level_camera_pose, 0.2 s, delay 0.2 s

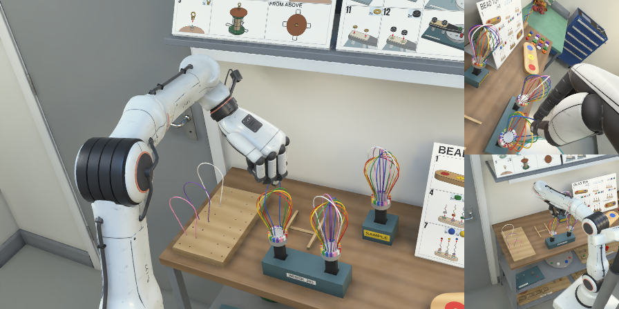R -24 808 1032, 1 100 3, 84 1 -55, 0, tips 21 56 177, 23 76 179, 9 62 100, -14 58 89, -30 57 81. Base. Camera 1098, -8 57 81, 99 14 0
R494702508501600503584501445000t500500500i500500500m500500500r500500500l500500500 B500500500

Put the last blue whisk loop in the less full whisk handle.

R494703508t500502499i500498500l501500500
